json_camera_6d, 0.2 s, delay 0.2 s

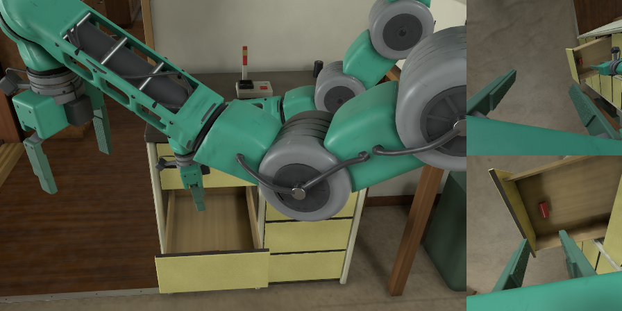R -87 123 1121, 18 82 55, -8 -54 84, 54. L -243 13 652, -2 79 61, 52 -52 68, 104. Base. Camera 953, 0 -84 -55
{"right": {"position": [-0.087, 0.123, 1.121], "rotation": [-0.981, 0.193, 0.029, -0.082, -0.543, 0.836], "gripper": 0.054}, "left": {"position": [-0.243, 0.013, 0.652], "rotation": [-0.855, -0.331, 0.400, 0.519, -0.517, 0.680], "gripper": 0.104}, "base": [0.000, 0.000, 0.000]}

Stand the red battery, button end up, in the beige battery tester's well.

{"right": {"position": [-0.087, 0.156, 1.143], "rotation": [-0.981, 0.192, 0.028, -0.082, -0.543, 0.836], "gripper": 0.054}, "left": {"position": [-0.243, 0.045, 0.674], "rotation": [-0.854, -0.332, 0.400, 0.519, -0.517, 0.680], "gripper": 0.104}, "base": [0.000, 0.000, 0.000]}
